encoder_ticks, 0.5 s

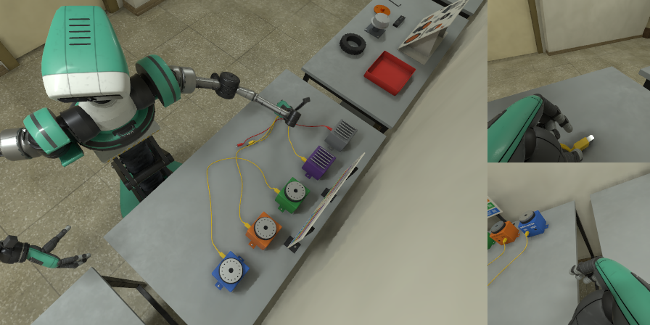R joints 94 119 -95 120 135 -57 12, 328 -352 190, -14 81 -57, 95 -4 -29, 96, tips 15 -12 123, 21 106 124, 4 106 125, -13 107 122, -28 104 102. L joints 35 61 -20 56 20 -110 166, 327 735 44, -1 57 -82, 100 2 0, 15, tips 15 -26 124, 15 -68 126, 6 -44 74, -10 -40 66, -21 -39 60. Torso joints 259. Base. Camera 767 -87 1207, -27 34 -90, 65 75 9
3113,3403,969,3412,3582,1400,2186,96,15,-12,123,21,106,124,4,106,125,-13,107,122,-28,104,102,2443,2741,1821,2681,2276,794,3937,15,15,-26,124,15,-68,126,6,-44,74,-10,-40,66,-21,-39,60,259,0,0,2048

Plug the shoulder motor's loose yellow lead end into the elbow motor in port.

3113,3403,968,3412,3583,1399,2186,96,15,-12,123,21,106,124,4,106,125,-13,107,122,-28,104,102,2447,2736,1817,2674,2269,800,3934,14,14,-26,125,15,-68,126,6,-44,74,-10,-40,66,-21,-39,60,259,0,0,2048
